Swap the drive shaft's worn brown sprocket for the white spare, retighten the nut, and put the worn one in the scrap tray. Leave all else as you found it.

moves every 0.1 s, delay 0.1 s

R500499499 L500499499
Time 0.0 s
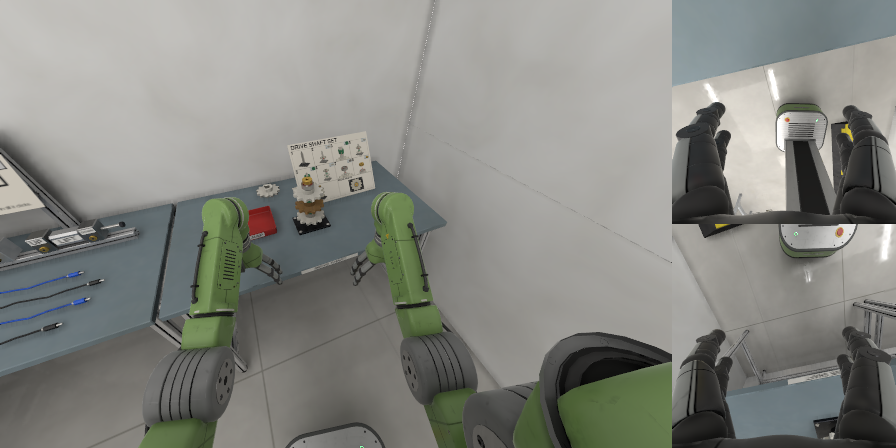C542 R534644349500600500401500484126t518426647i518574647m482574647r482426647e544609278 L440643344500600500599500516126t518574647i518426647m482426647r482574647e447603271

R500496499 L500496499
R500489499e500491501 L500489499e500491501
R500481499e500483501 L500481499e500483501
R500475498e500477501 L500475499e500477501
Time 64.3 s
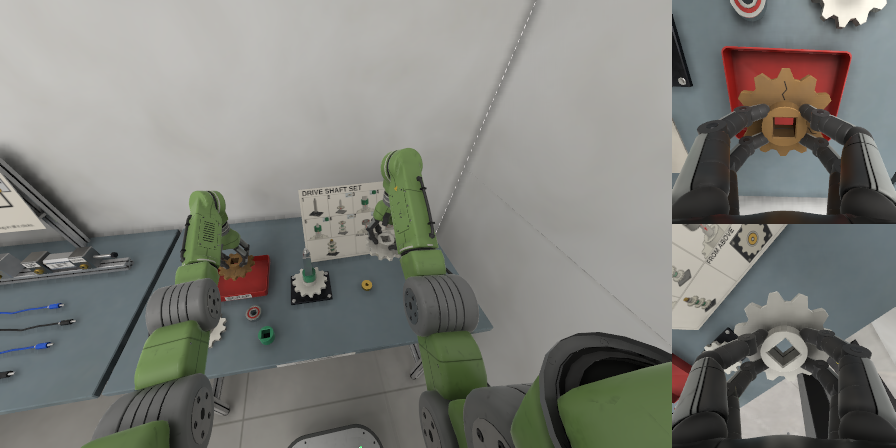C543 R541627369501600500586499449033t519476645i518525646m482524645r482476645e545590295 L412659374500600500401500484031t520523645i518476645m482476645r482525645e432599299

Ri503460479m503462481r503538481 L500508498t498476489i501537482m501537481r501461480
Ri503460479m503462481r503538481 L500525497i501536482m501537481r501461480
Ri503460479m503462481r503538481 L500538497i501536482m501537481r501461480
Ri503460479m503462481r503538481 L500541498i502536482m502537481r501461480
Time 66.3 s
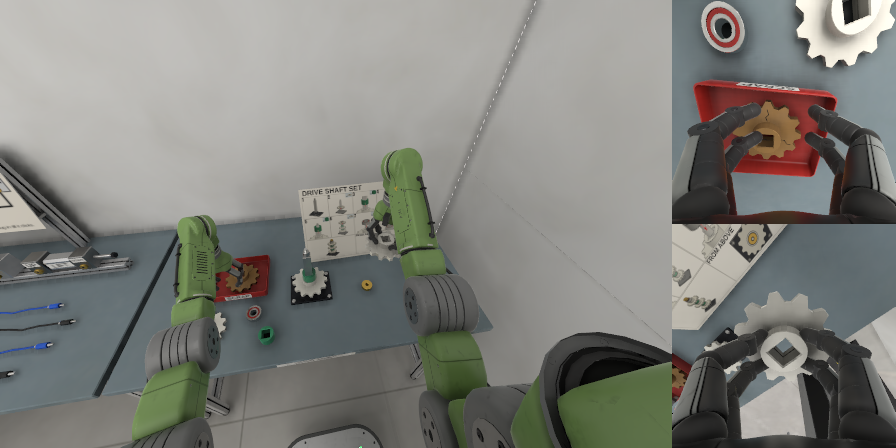C543 R541627369501600500586499449033t519476645i518525646m482524646r482476645e545590295 L406669356499600501403499477052t518534647i518466646m482466646r482534646e432613285

Ri503460479m503462481r503538481 L484495448499493500500e502508463
Ri503460479m503462482r503537482 L484495447499493500500
Ri503460479m503462482r503537482 L486497451499493500500
Ri503460479m503462481r503537481 L488501457498494500500
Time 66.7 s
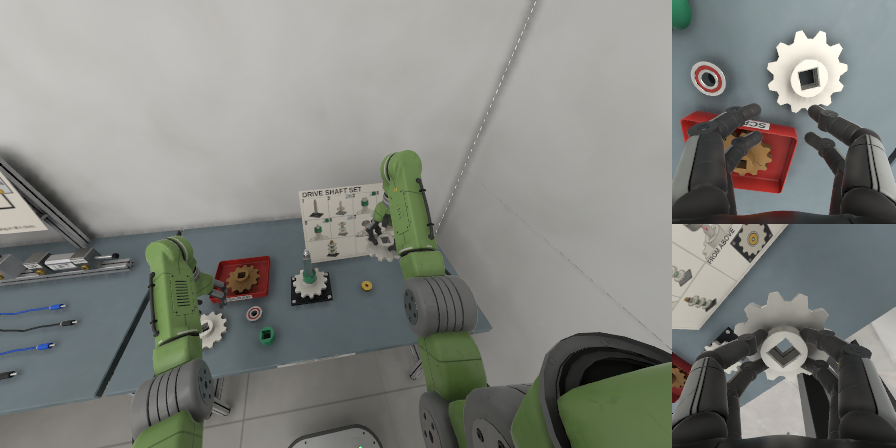C542 R541629369501600500586499449033t519476645i518525646m482524646r482476645e545591296 L400668336500600501405500468052t518534647i518466646m482466646r482534646e433619268

Ri503460479m503462481r503537481 L491504470
Ri503460479m503462482r503537482 L495507483
Ri503460479m503462482r503537482 L498506493
Ri503460479m503462482r503537482
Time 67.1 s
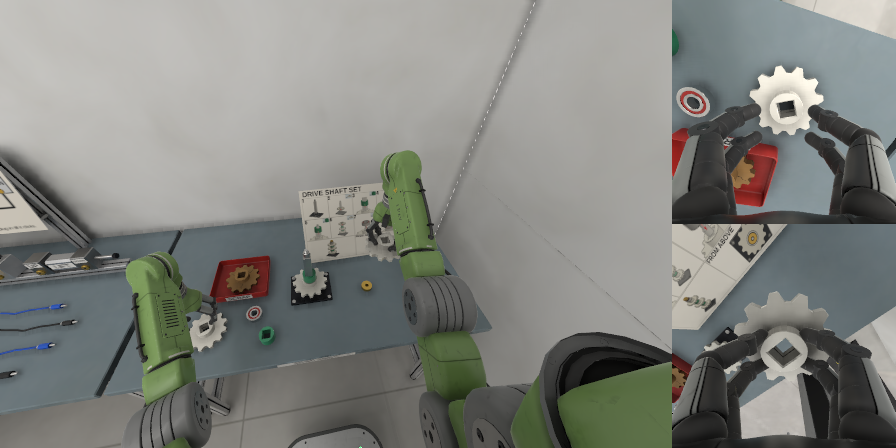C542 R541629369501600500586499449033t519476645i518525646m482524646r482476645e545591296 L397670325499600500407500464052t518534647i518466646m482466646r482534646e435622260

Ri503460479m503462481r503537482 L500500499500499500500
Ri503460479m503462481r503537482
Ri503460479m503462482r503537482
Ri503460479m503462482r503537482 L500506498
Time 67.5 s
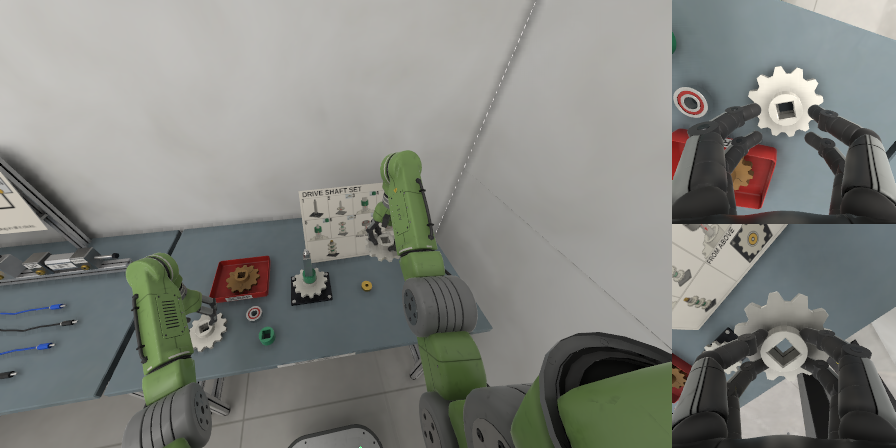C542 R541629369501600500586499449033t519476645i518525646m482524646r482476645e545591296 L397670325500600500407500463052t518534647i518466646m482466646r482534646e435622259

Ri503460479m503462481r503537482 L499518499
Ri503460479m503462481r503537482 L499524499
Ri503460479m503462481r503537482 L499520499
Ri503460479m503462482r503537482 L500513499
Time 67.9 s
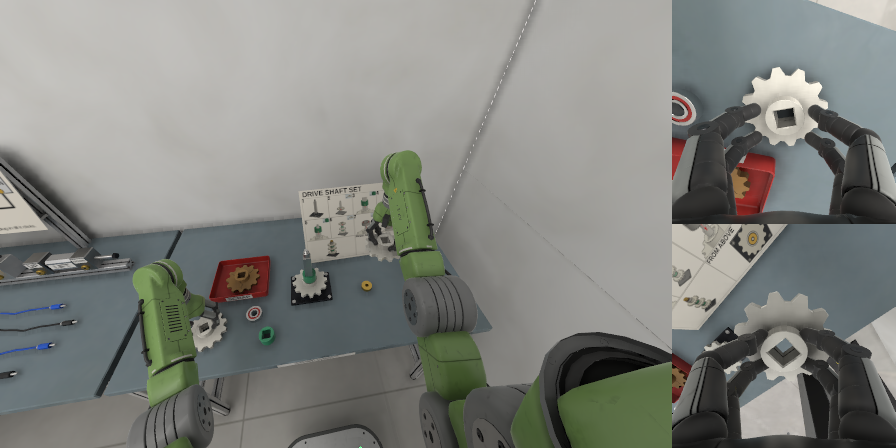C542 R541629369501600500586499449033t519476645i518525646m482524646r482476645e545591296 L396677325500600500407500463052t518534647i518466646m482466646r482534646e435625259

Ri503460479m503462482r503537482 L500509499
Ri503460479m503462481r503537482 L501506498t500495500i500505500m500505500r500495500
Ri503460479m503462481r503537482 L500503498t500489500i500511500m500511500r500489500
Ri503460479m503462481r503537482 Lt500488500i500511500m500511500r500488500
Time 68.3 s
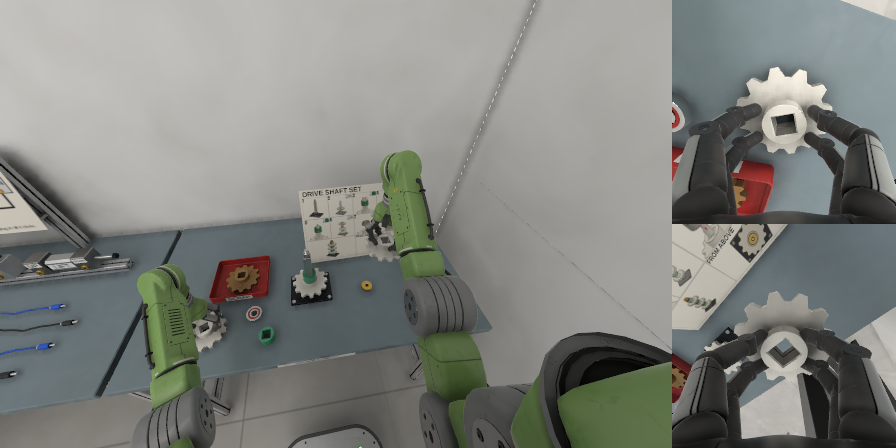C542 R541629369501600500586499449033t519476645i518525646m482524646r482476645e545591296 L396681325499600500407499463046t518531647i518469646m482468646r482532646e435627259

Ri503460479m503462482r503537482 Lt500497499i500505499m500504499r500495499
Ri503460479m503462482r503537482 Lt500488495i500518494m500518494r500483494
Ri503460479m503462481r503537482 Lt500478491i500531487m500531487r500470487
Ri503460479m503462481r503537482 L501489500t500475490i500535484m500534485r500466484
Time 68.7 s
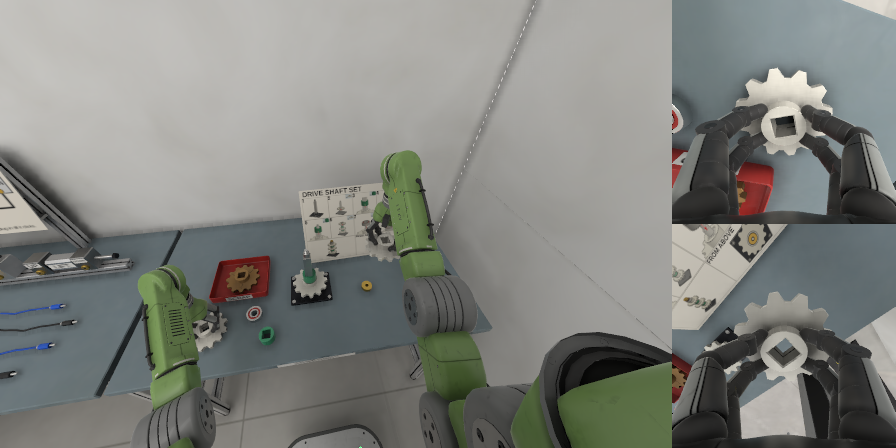C542 R541629369501600500586499449033t519476645i518525646m482524646r482476645e545591296 L396682325500600500407500463035t518525646i518475646m482474646r482525646e435627259

Ri503460479m503462481r503537482 L501471500500501499500t500481493i500528489m500527490r500473489
Ri503460479m503462482r503537482 L506458502500502500500t500480492i500529488m500529488r500471488
Ri502460479m503462482r503537482 L513456506500504500500
Ri502460479m503462481r503537482 L523459513500505500500t499478491i500533485m500533486r500467485
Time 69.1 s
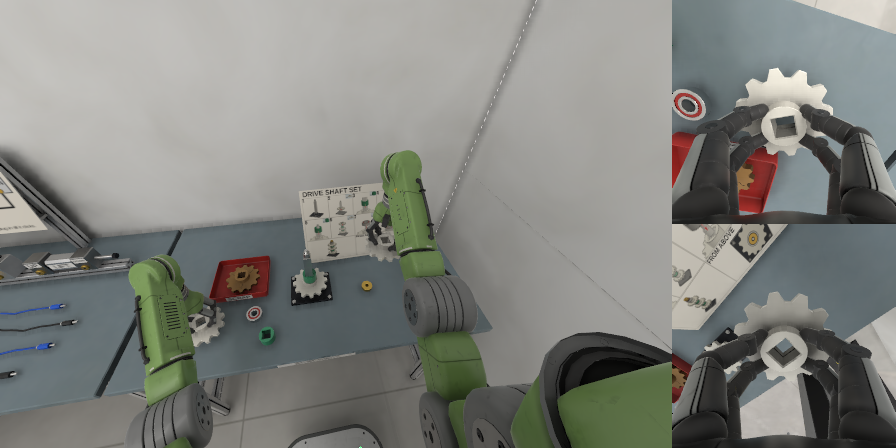C542 R541629369501600500586499449033t519476645i518525646m482524646r482476645e545591296 L398670326500600500406500465033t519524645i518475645m482475645r482525645e435623259

Ri502460479m503462481r503537482 L532462519500506500500t499475489i500537482m500536483r500463482
Ri502460479m503462481r503537482 L538465523500507500500t499474488i500539480m500538481r500462481
Ri502460479m503462482r503537482 L540466524500507499500i500538481
Ri502460479m503462482r503537482 L540467523500506499500
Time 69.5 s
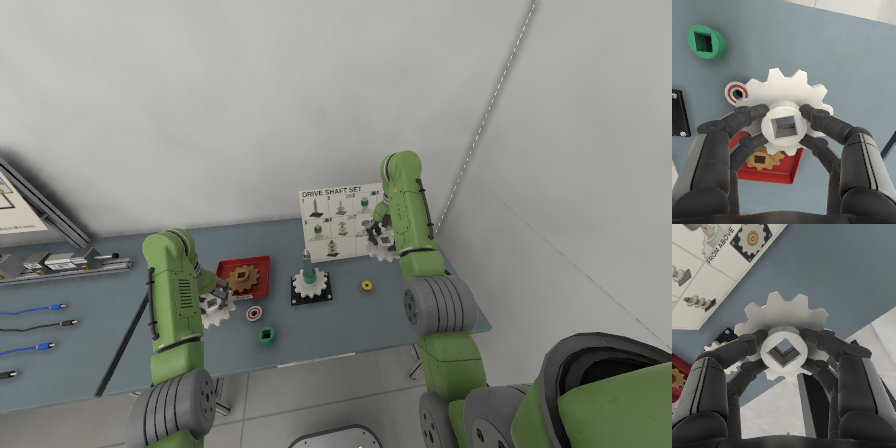C542 R541629369501600500586499449033t519476645i518525646m482524646r482476645e545591296 L411655334499600500404499474032t519523645i518476645m482476645r482524645e437615264

Ri502460479m503462481r503537482 L539467522500506500500
Ri502460479m503462481r503537482 L539467522500506500500
Ri502460479m502462481r502537482 L539466522500506499500
Ri502460479m502462481r502537482 L539466522500507499500
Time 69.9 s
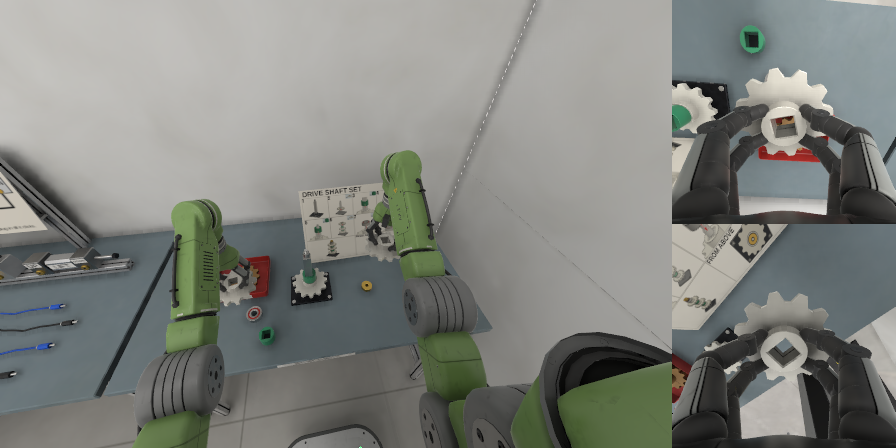C542 R541629369501600500586499449033t519476645i518525646m482524646r482476645e545591296 L427642344499600500402499482032t520523645i518476645m482476645r482524645e442606271

Ri502460479m502462482r502537482 L539466522500507500500
Ri502460479m502462482r502537482 L540468522501506500500
Ri502460479m502462481r502537482 L542470521501506499500
Ri502460479m502462481r502537482 L545474519501506499500
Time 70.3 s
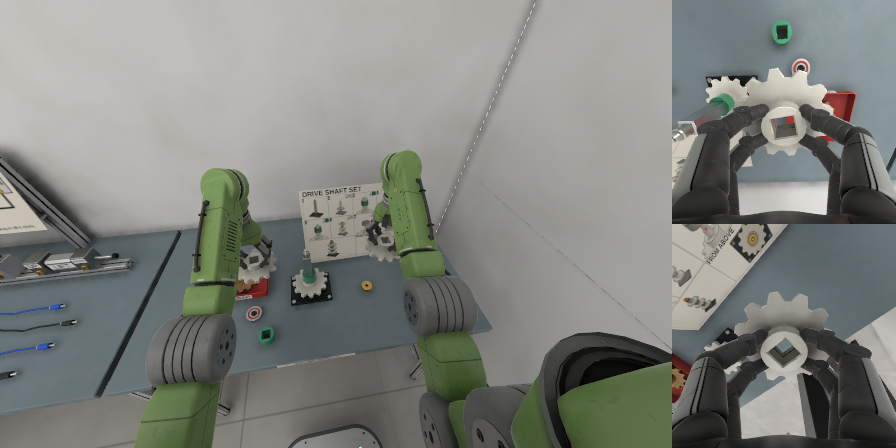C543 R541629369501600500586499449033t519476645i518525646m482524646r482476645e545591295 L444629353499600500400499491032t520523645i518476645m482476645r482524645e447594280

Ri502460479m502462481r502537482 L548478517501507500500
Ri502460479m502462481r502537482 L550484514500507500500
Ri502460479m502462481r502537482 L552489512500506499500t498475489i501538480m501538481r501462481e523489518
Ri502460479m502462481r502537482 L547496509501505499500e521496515
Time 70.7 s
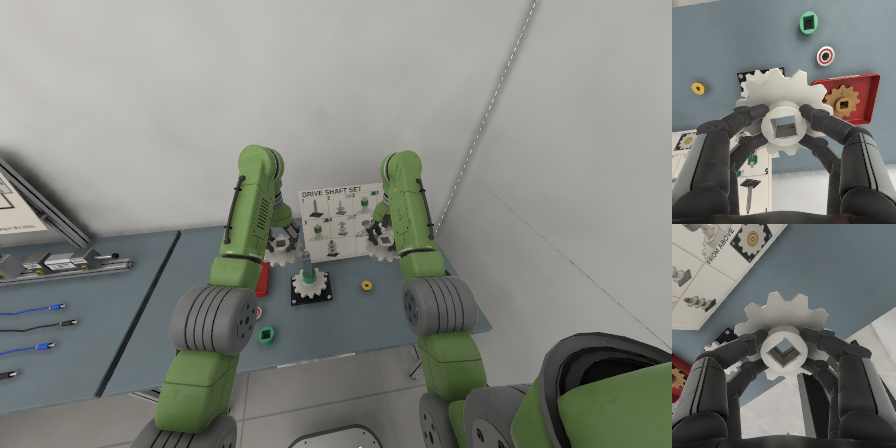C543 R541629369501600500586499449033t519476645i518525646m482524646r482476645e545591295 L464621361499600499400499501032t520523645i518476645m482476645r482524645e455586288

Ri502460479m502462481r502537482 L537501506501504499500i501538480m501538481r501462481e517500510
Ri502460479m502462481r502537482 L523505503501503500500i501538481m501538481r501462481e511502506
Ri502460479m502462481r502537482 L511506500i501538481m501538481r501462481e505504503
Ri502460479m502462481r502537482 L502505498501501499500i501538481m501538481r501462481e501505501
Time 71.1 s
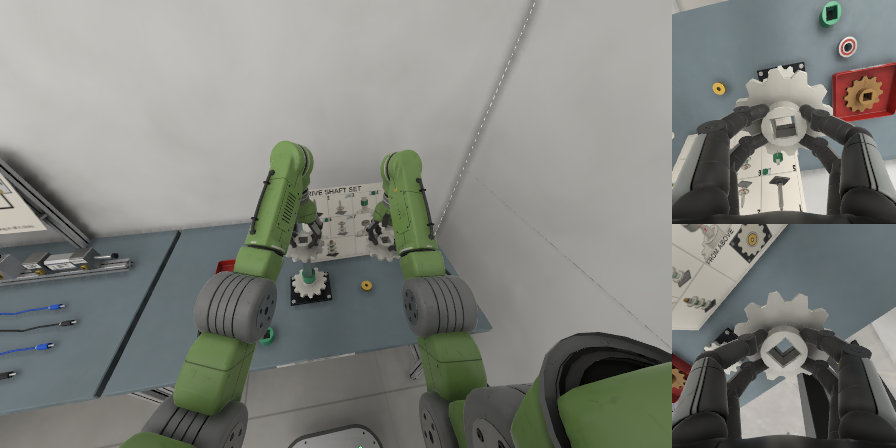C543 R540628369500600500586499449033t519476645i518525646m482524646r482476645e544591295 L478622364499600499400499506032t519524645i518476645m482476645r482524645e462584292

Ri502460479m502462481r502537482 L499502498i501538481m501538481r501462481e499503501
Ri502460479m502462481r502537482 Li501538480m501538481r501462481
Ri502460479m502462481r502537482 Li501538480m501538481r501462481
Ri502460479m502462481r502537482 Li501538481m501538481r501462481
Ri502460479m502462481r502537482 Li502538481m502538481r502462481
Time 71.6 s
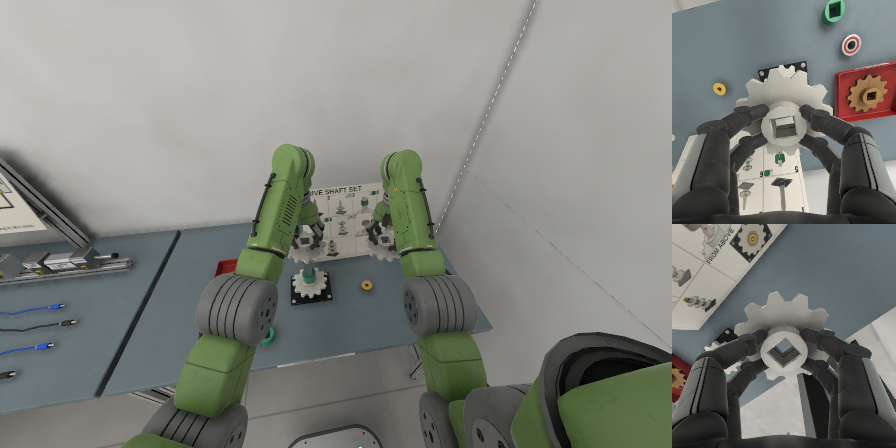C543 R541628369501600500586499449033t519476645i518525646m482524646r482476645e545590295 L478623364500600500400500507032t519524645i518476645m482476645r482524645e463585292

Ri502460479m502462481r502537482 Li502538480m502538481r502462481
Ri502460479m502462481r502537482 L498499498i502538480m502538481r502462481
Ri502460479m502462481r502537482 Li502538480m502538481r502462481
Ri502460479m502462481r502537482 L498498497i502538480m502538481r502462481
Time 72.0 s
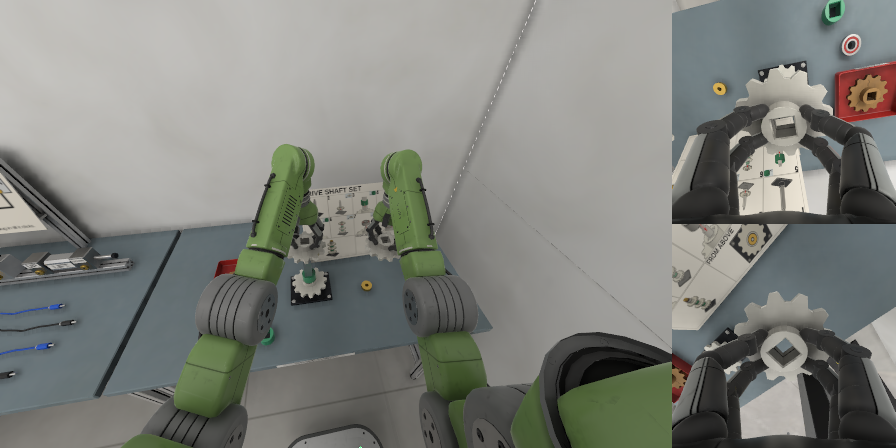C543 R540628369500600500586499449033t519476645i518525646m482524646r482476645e545590295 L478623364500600500400500507032t519524645i518476645m482476645r482524645e463585292

Ri502460479m502462481r502537482 Li502538480m502538481r502462481
Ri502460479m502462481r502537482 L499499498i502538480m502538481r502462481
Ri502460479m502462481r502537482 L499501499i502538480m502538481r502462481
Ri502460479m502462481r502537482 L499510499i502538480m502538481r502462481
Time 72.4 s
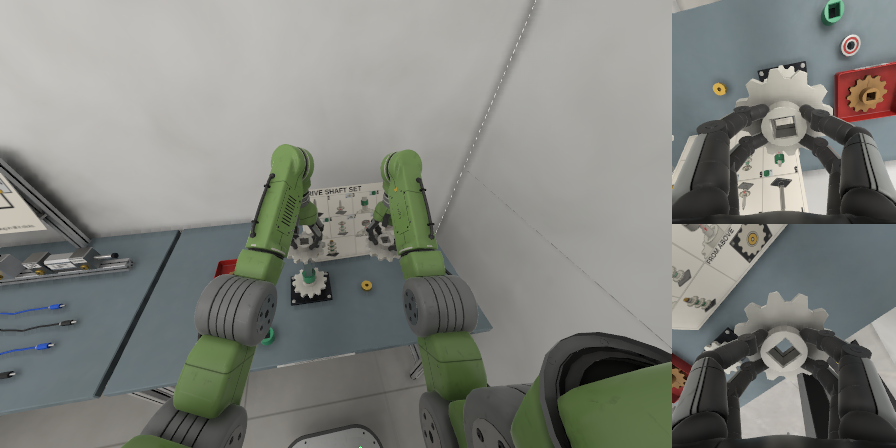C543 R540628369501600500586499449033t519476645i518525646m482524646r482476645e545590295 L478623364500600500400500507032t519524645i518476645m482476645r482524645e463585292

Ri502460479m502462481r502537482 L500520498i502538480m502538481r502462481
Ri502460479m502462481r502537482 L500523498i502538480m502538481r502462481
Ri502460479m502462481r502537482 L499518498i502538480m502538481r502462481e500510500
Ri502460479m502462481r502537482 L499513498i502538480m502538481r502462481e500505500
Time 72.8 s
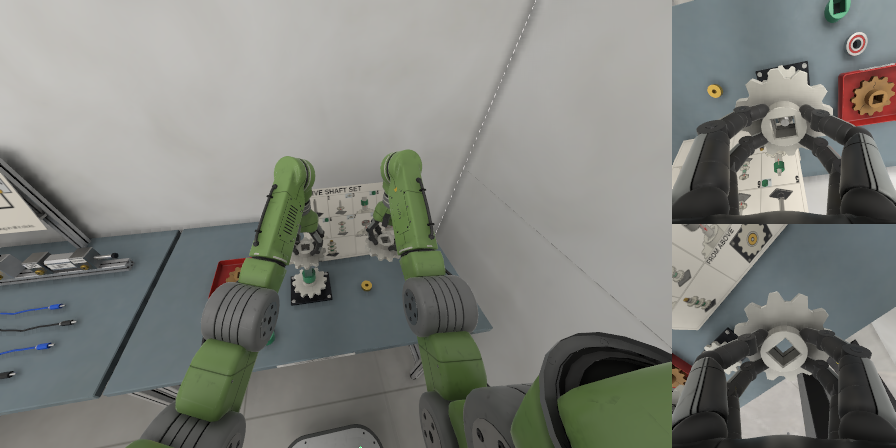C543 R540628369501600500586499449033t519476645i518525646m482524646r482476645e545590295 L478631364500600500400500507032t519524645i518476645m482476645r482524645e463591291

Ri502460479m502462481r502537482 L499509498i502538480m502538481r502462481e500505501
Ri502460479m502462481r502537482 L499505498i502538480m502538481r502462481e500504501
Ri502460479m502462481r502537482 Li502538480m502538481r502462481
Ri502460479m502462481r502537482 Li502538480m502538481r502462481
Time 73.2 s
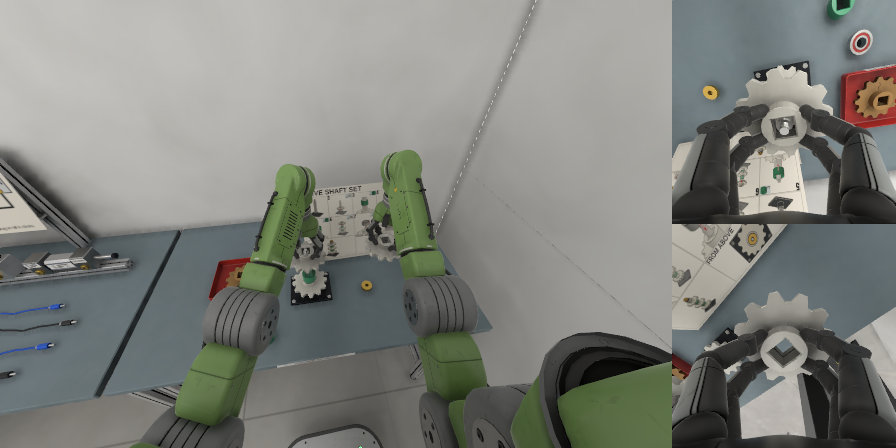C543 R540628369501600500586499449033t519476645i518525646m482524646r482476645e545591295 L478635364500600500400500507032t519524645i518476645m482476645r482524645e463593291

Ri502460479m502462481r502537482 Li502538480m502538481r502462481
Ri502460479m502462481r502537482 L500501498i502538480m502538481r502462481
Ri502460479m502462481r502537482 L500511498i502538480m502538481r502462481
Ri502460479m502462481r502537482 L500523498i502538480m502538481r502462481
Ri502460479m502462481r502537482 L500530498500500500500i502538481m502538481r502462481
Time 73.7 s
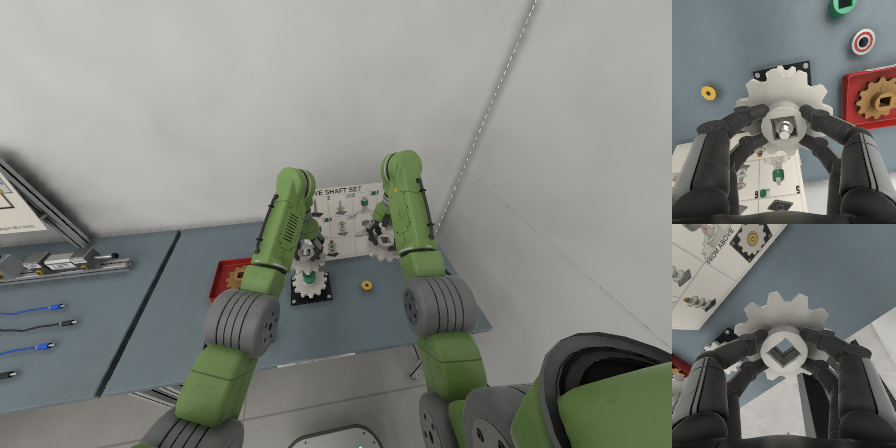C543 R540629369501600500586499449033t519476645i518525646m482524646r482476645e545591295 L478637364500600500400500506032t519524645i518476645m482476645r482524645e463594290

Ri502460479m502462481r502537482 L499531498i502538481m502538481r502462481
Ri502460479m502462481r502537482 L499530498i502538481m502538481r502462481
Ri502460479m502462481r502537482 L500527498i502538480m502538481r502462481
Ri502460479m502462481r502537482 L500519498t499475490i502538480m502538481r503462481
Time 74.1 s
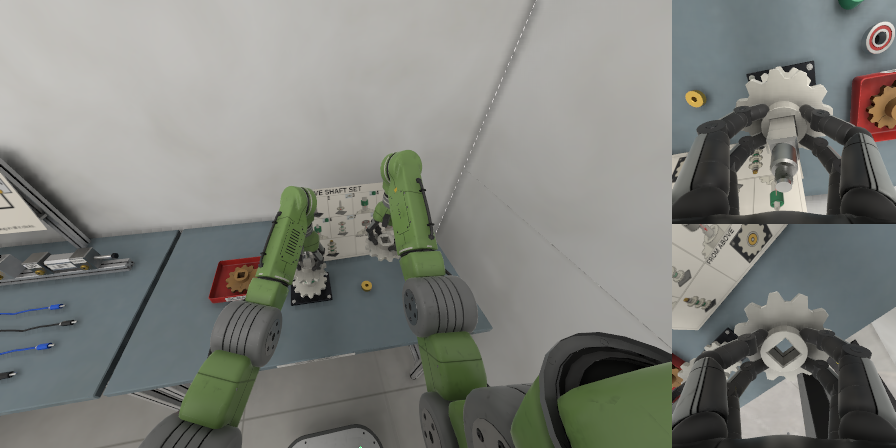C543 R540629369501600500586499449033t519476645i518525646m482524646r482476645e545591295 L478651364500600500400500506032t519524645i518476645m482476645r482524645e462603289

Ri502460479m502462481r502537482 L499512498t499481493i502530487m502530487r502470487
Ri502460479m502462481r502537482 L499506498t500493498i501511497m501511497r501489497
Ri502460479m502462481r502537482 L500503498t500501500i500499500m500499500r500500501
Ri502460479m502462481r502537482 L500501498i500499500m500499500r500501500
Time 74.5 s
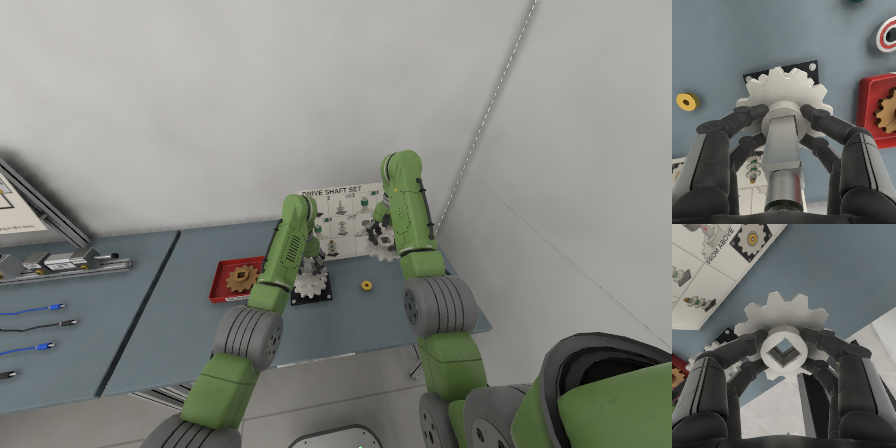C543 R540629369501600500586499449033t519476645i518525646m482524646r482476645e545591295 L478656364500600500400500506034t519525646i518475646m482475645r482526646e462607289

Ri502460479m502462481r502537482 L499500498t499501500i500499500m500499500r500501500
Ri502460479m502462481r502537482 L499499498t500501500i500499500m500499500r500501500
Ri502460479m502462481r502537482 L499496498t500505500i500495500m500495500r500505500
Ri502460479m502462481r502537482 L500482498t500507500i500493500m500493500r500506499
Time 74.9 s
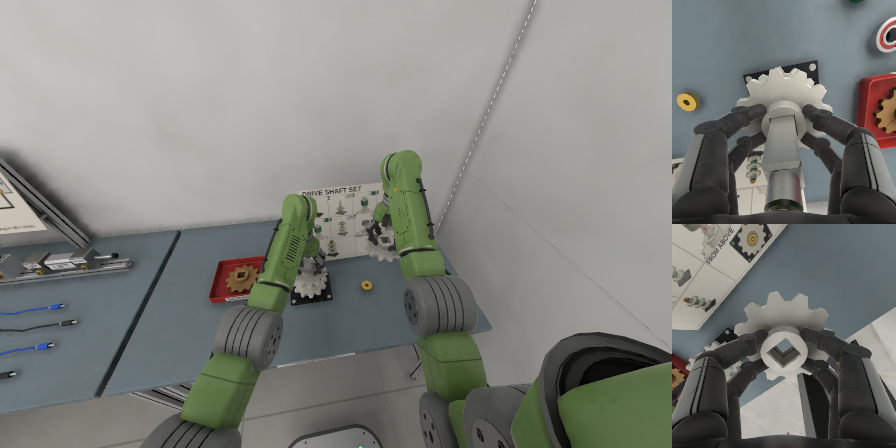C543 R540629369501600500586499449033t519476645i518525646m482524646r482476645e545591295 L478656364500600500400500506039t519527646i518473646m482472646r482528646e462607289

Ri502460479m502462481r502537482 L500467498i500494501m500494501r500506500
Ri502460479m502462481r502537482 L499458499t499503501m500497501r500503501
Ri502460479m502462481r502537482 L499456499r500501501
Ri502460479m502462481r502537482 L499456499
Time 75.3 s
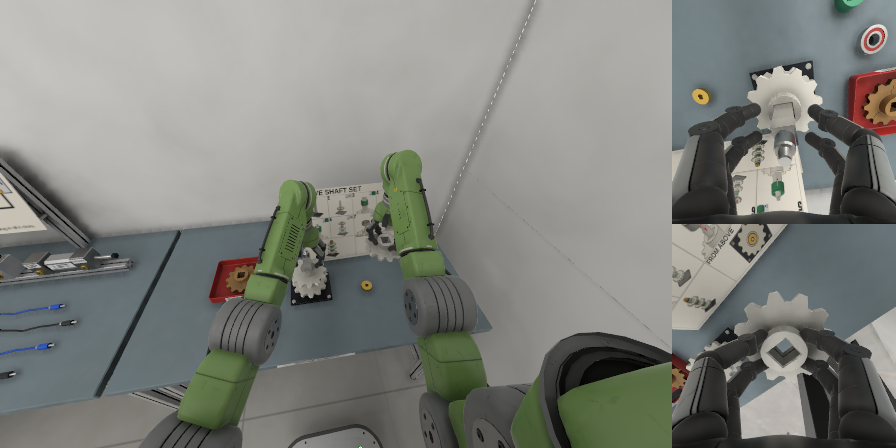C543 R540629369501600500586499449033t519476645i518525646m482524646r482476645e545591295 L478643364500600500400500506052t519534646i518466647m482466647r482534647e462601290

Ri502460479m502462481r502537482 L498458498t500498500i500502500m500502500r500498500
Ri502460479m502462481r502537482 L494466496t500496499i500506499m500506499r500494499
Ri502460479m502462481r502537482 L486476494499499500500t500499500i500501500m500501500r500499500
Ri502460479m502462481r502537482 L472489490499497500500
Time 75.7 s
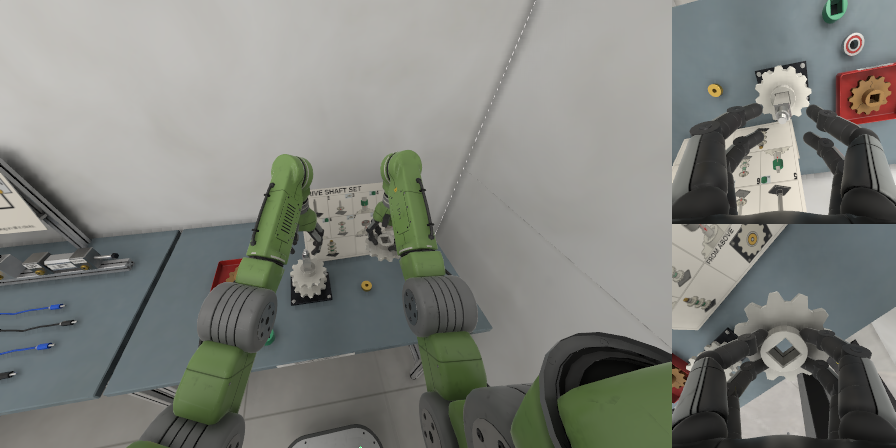C543 R540629369500600500586499449033t519476645i518525646m482524646r482476645e544591295 L476627363500600500400500506046t518531646i518469646m482469646r482531646e462589291

Ri502460479m502462481r502537482 L459498485500496500500
Ri502460479m502462481r502537482 L453508478500496500500
Ri502460479m502462481r502537482 L454515473500495500500e480513476
Ri502460479m502462481r502537482 L462525469499495501500e484518470
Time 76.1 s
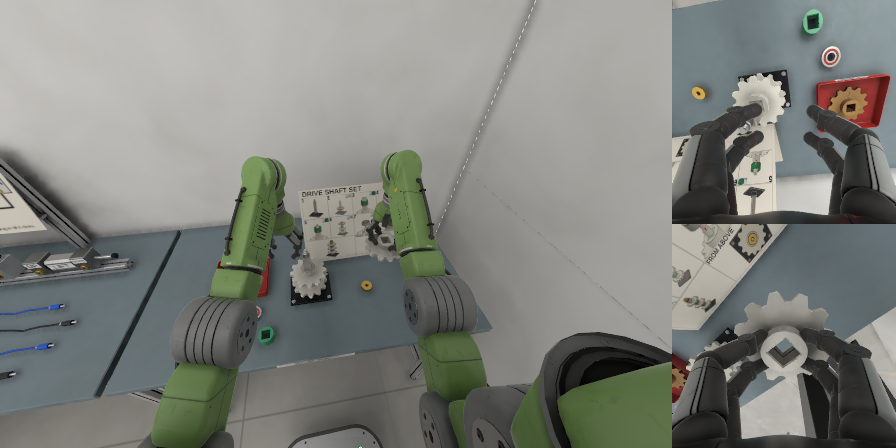C543 R540629369500600500586499449033t519476645i518525646m482524646r482476645e545591295 L460627357501600501400501501049t518532647i518467647m482467647r482533647e455589285

Ri502460479m502462481r502537482 L472533466499495501500
Rt499528488i502460479m502462481r502537482 L483539464499496501500
Ri502460479m502462481r502537482 L491542463499496500500
Ri502460479m502462481r502537482 L494543462499495500500
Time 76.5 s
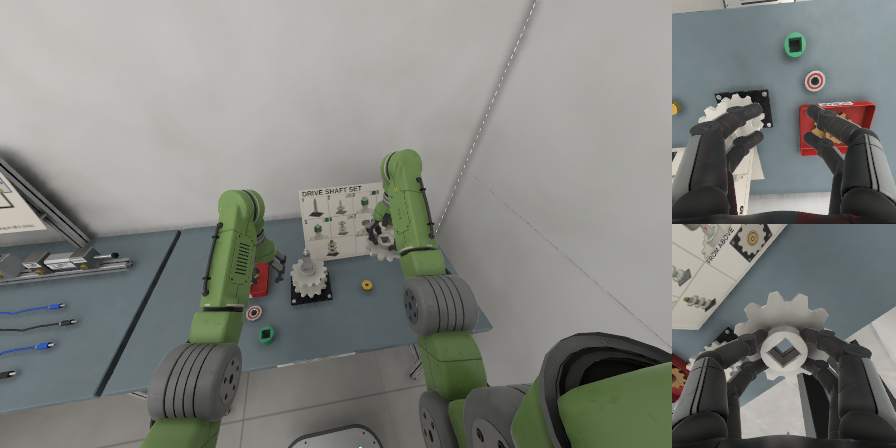C542 R541628369501600500586499449033t519476645i518525646m482524646r482476645e545590296 L450641343500600501400500495049t518532647i518467647m482467647r482533647e450599271

Ri502460479m502462481r502537482 L495543462499495500500
Ri502460479m502462481r502537482 L495543463499495500500
Ri502460479m502462481r502537482 L495544464499496500500
Ri502460479m502462481r502537482 L495540468500496500500
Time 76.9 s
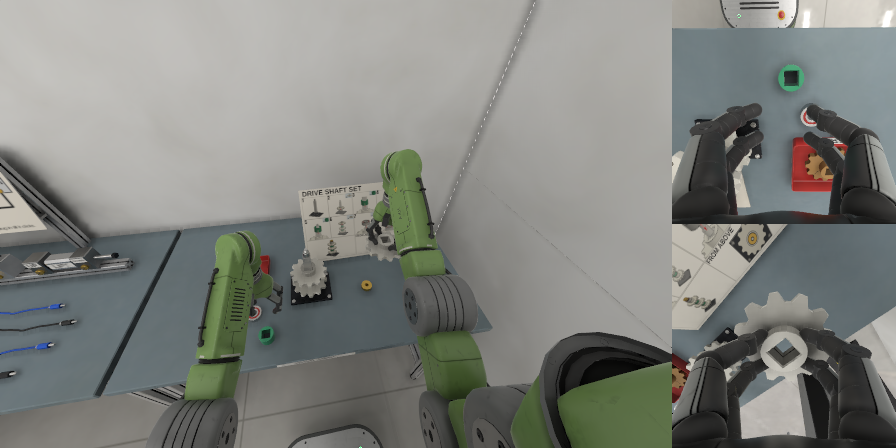C542 R540628369500600500586499449033t519476645i518525646m482524646r482476645e545590296 L448659329500600500401500487049t518532647i518467647m482467647r482533647e450613255

Ri502460479m502462481r502537482 L496535474500497500500
Ri502460479m502462481r502537482 L498524484
Ri502460479m502462481r502537482 L500514493
Ri502460479m502462481r502537482 L500505498
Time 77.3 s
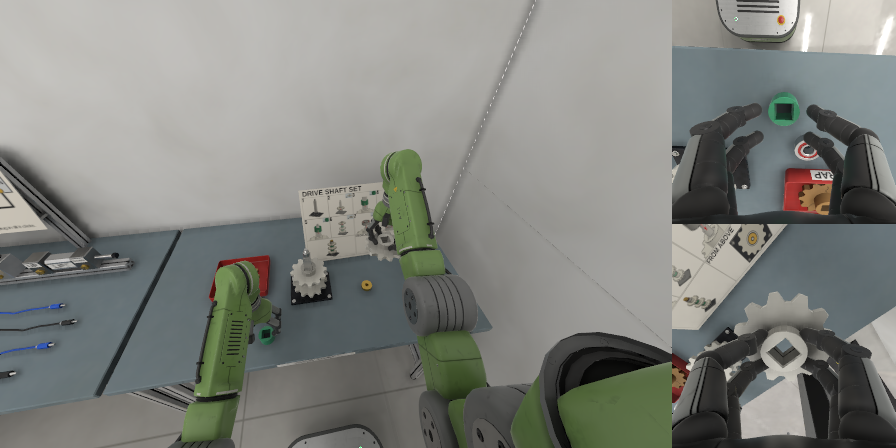C542 R540628369501600500586499449033t519476645i518525646m482524646r482476645e545590296 L446672320500600500401500484049t518532647i518467647m482467647r482533647e450622244

Ri502460479m502462481r502537482
Ri502460479m502462481r502537482
Ri502460479m502462481r502537482
Ri502460479m502462481r502537482 L500501499
Ri502460479m502462481r502537482 L500512500
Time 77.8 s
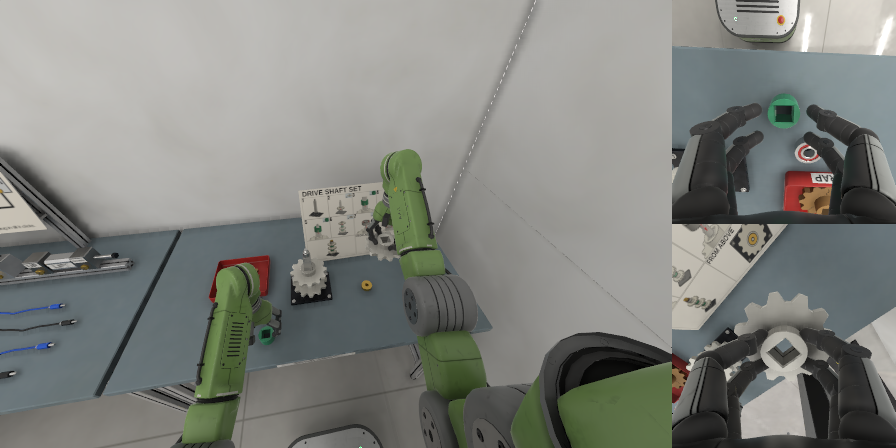C542 R540628369501600500586499449033t519476645i518525646m482524646r482476645e545590296 L446672320500600500401500484049t518532647i518467647m482467647r482533647e450623244

Ri502460479m502462481r502537482 L501522500500499501500
Ri502460479m502462481r502537482 L501523500
Ri502460479m502462481r502537482 L500516500
Ri502460479m502462481r502537482 L500511499
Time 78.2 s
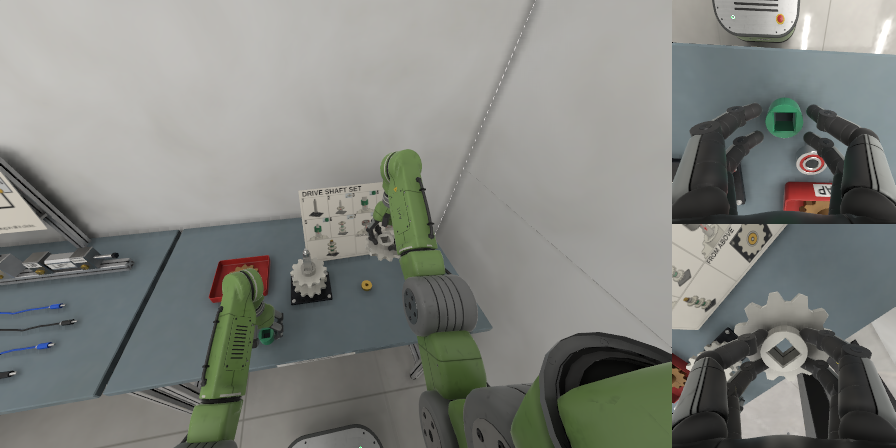C542 R540628369501600500586499449033t519476645i518525646m482524646r482476645e545590296 L447679320499600499401499483049t518532647i518467647m482467647r482533647e450626244

Ri502460479m502462481r502537482 L500507498t500497500i500503500m500503500r500497500
Ri502460479m502462481r502537482 L500504498t500492500i500508500m500508500r500491500
Ri502460479m502462481r502537482 L499503499t500488500i500512500m500512500r500488500
Ri502460479m502462481r502537482 Lt500495500i500505500m500505500r500495500
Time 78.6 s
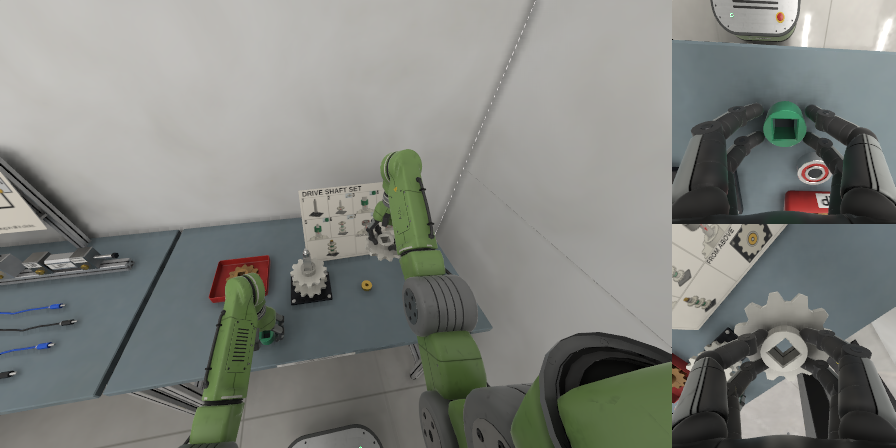C542 R540628369501600500586499449033t519476645i518525646m482524646r482476645e545590296 L447683320499600500401499483043t518529647i518470647m482470647r482529647e450627243

Ri502460479m502462481r502537482 Lt500492498i500512497m500512497r500488497
Ri502460479m502462481r502537482 L500499499t500482493i500527489m500527489r500474489
Ri502460479m502462481r502537482 L500496499t500472486i500539479m500539479r500461479
Ri502460479m502462481r502537482 L500480499t500472486i500539479m500539479r500461478
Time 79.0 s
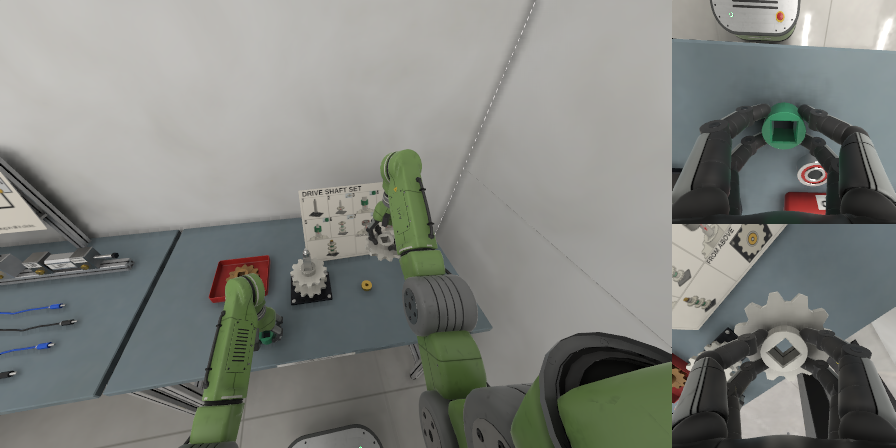C542 R540628369501600500586499449033t519476645i518525646m482524646r482476645e545590296 L447684320499600500401499483028t519522646i518478646m482478646r482522646e450628243

Ri502460479m502462481r502537482 L501463501t499476489i500534483m500534483r500464482
Ri502460479m502462481r502537482 L502452508t498478490r500465482
Ri502460479m502462481r502537482 L502450517t498476488i500537480m500537480r500461479
Ri502460479m502462481r502537482 L503451527r500460478
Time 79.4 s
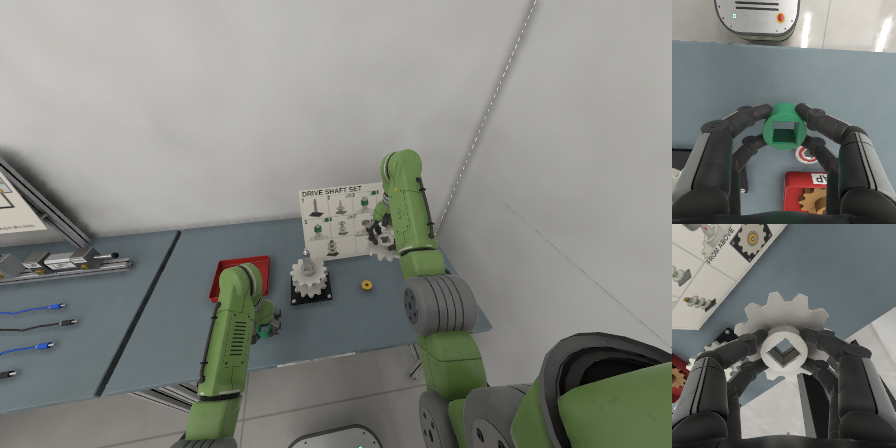C542 R540628369501600500586499449033t519476645i518525646m482524646r482476645e545590296 L447671322499600500401499483023t520519645i518480645m482479645r482522646e450623246

Ri502460479m502462481r502537482 L504455533r500461479
Ri502460478m502462481r502537482 L504456535500501500500e500474542
Ri502460478m502462481r502537482 L504456535
Ri502460479m502462481r502537482 L504455535
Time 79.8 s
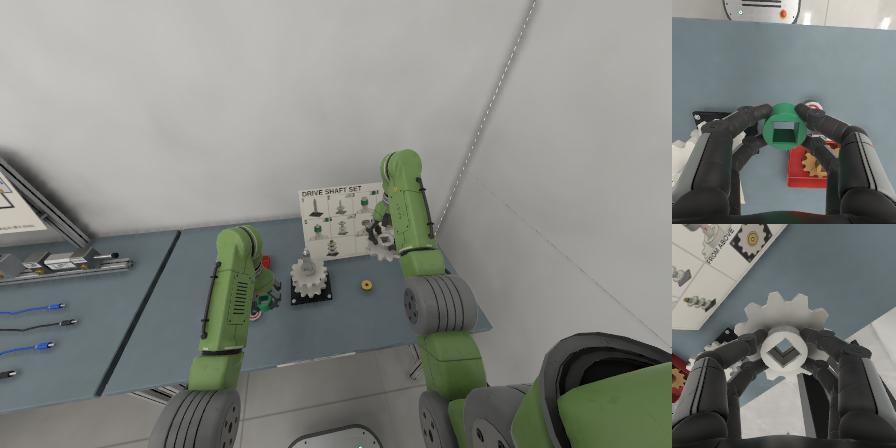C542 R540628369501600500586499449033t519476645i518525646m482524646r482476645e545590296 L448652334499600500401499484023t520518644i518480645m482479645r482522646e450612260

Ri502460479m502462481r502537482 L505455534
Ri502460479m502462481r502537482 L508457533
Ri502460479m502462481r502537482 L513459533
Ri502460479m502462481r502537482 L521466529t498478490i501537480m501537480r501461479
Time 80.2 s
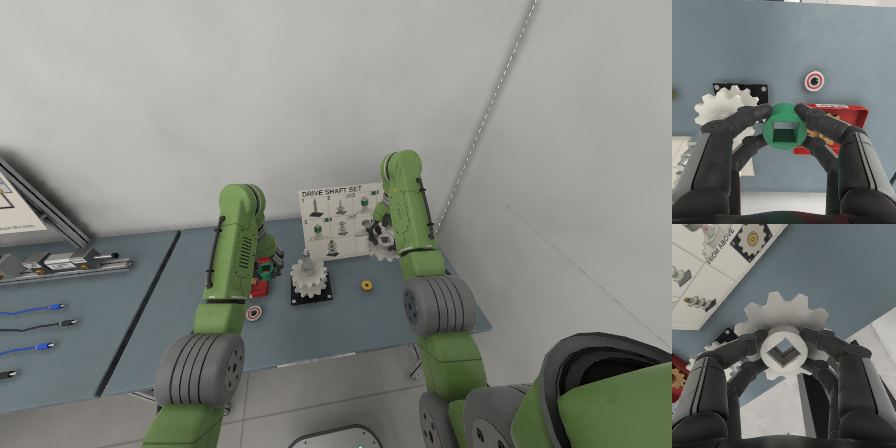C542 R541628369501600500586499449033t519476645i518525645m482524646r482476645e545591296 L451635349499600499401499484022t520518644i518480645m482480645r482522646e451597276

Ri502460479m502462481r502537482 L530474524
Ri502460479m502462481r502537482 L540484518
Ri502460479m502462481r502537482 L547490513
Ri502460479m502462481r502537482 L544498509t497479490i501536481m501536481r501462479e520497515
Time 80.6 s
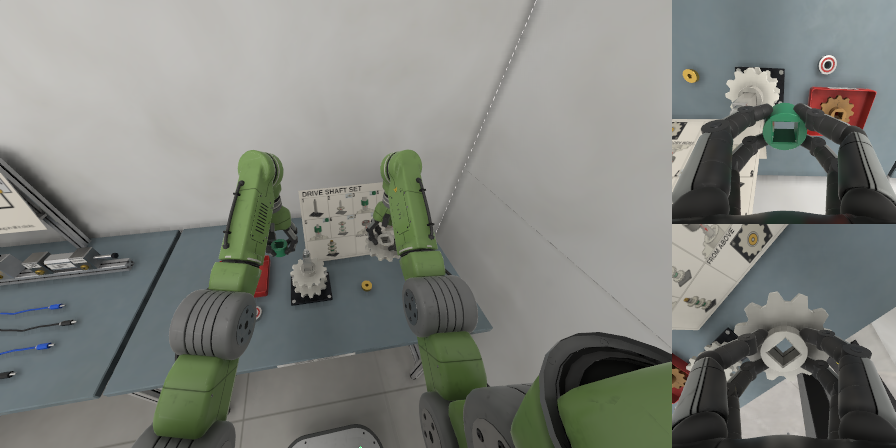C543 R541628369501600500586499449033t519476645i518525645m482524646r482476645e545591295 L463624360499600499401499484021t520517644i518480645m482480645r482522646e456587288

Ri502460479m502462481r502537482 L535502506t497480491i501535481m501535482r501462480e516499510
Ri502460479m502462481r502537482 L521506503501500499500i502535482m502535482r502463480e509503506
Ri501460479m502462481r502537482 L509508500t498481491i502535482m502535482r502463480e504506502
Ri501460479m502462481r502537482 Li502534482m502534483r502463481
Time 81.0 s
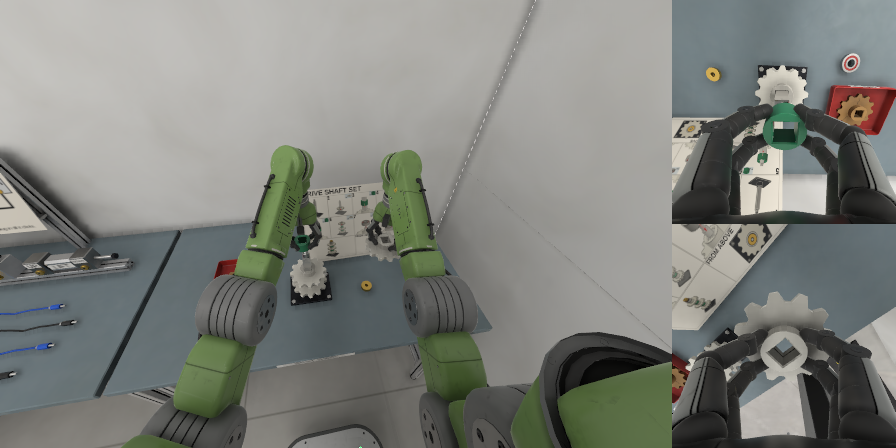C543 R540629369500600500586499449033t519476645i518525645m482524646r482476645e544591295 L477624364499600499401499484021t520517644i518480645m482480645r482522646e462586292

Ri501460479m502462481r502537482 Li502534482m502534482r502464481
Ri501460479m502462481r502537482 Li502534483m502534483r502464482
Ri501460479m502462481r502537482 Lt498484493i502530485m502530485r502467484
Ri501460479m502462481r502537482 L500501499t498488496i502525489m502525490r502472488
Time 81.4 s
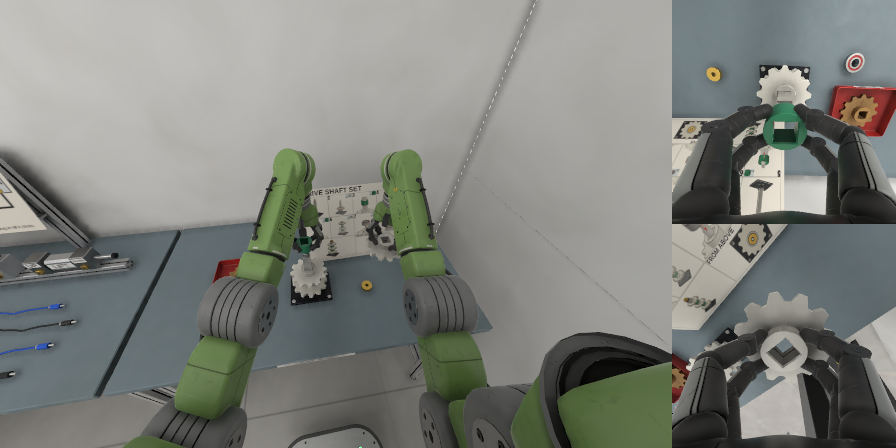C543 R541628369501600500586499449033t519476645i518525645m482524646r482476645e545590295 L478625364500600500401500484021t520517644i518480645m482480645r482522646e463587292

Ri501460479m502462481r502537482 L500511499t498489496i502523490m502523491r502474489
Ri501460479m502462481r502537482 L500521498i502523490m502523491r502474489
Ri501460479m502462481r502537482 L500523498i502523491m502522491r502473489e499515499
Ri501460479m501462481r502537482 L499519498t498489496i502523491m502522491r502474489e499509498
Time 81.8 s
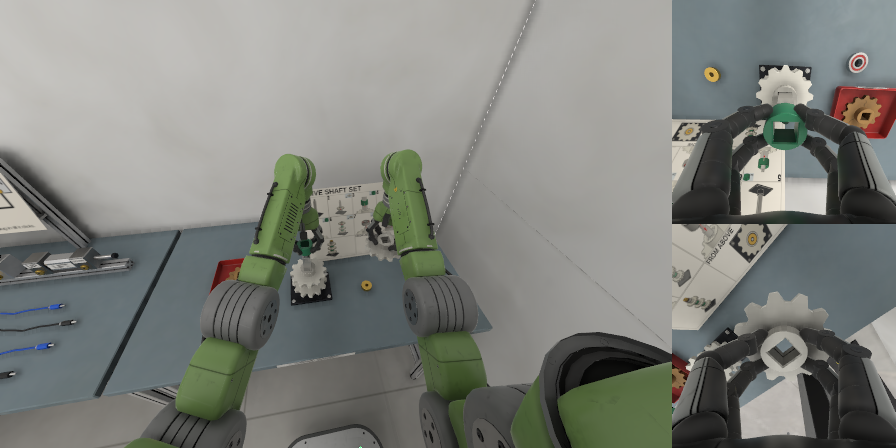C543 R540628369500600500586499449033t519476645i518525645m482524646r482476645e545590295 L478630364500600500401500484022t520517645i518480645m482480645r482523646e463590291

Ri501460479m501462481r501537482 L499514498t498488495i502524490m502524490r502472488
Ri501460479m501462481r501537482 L499510498i503524490m503524490r502472488
Ri501460479m501462481r501537482 L500504498i503524490m503524490r503473488
Ri501460479m501462481r501537482 L500502498t498485494i503525489m503526489r503471487
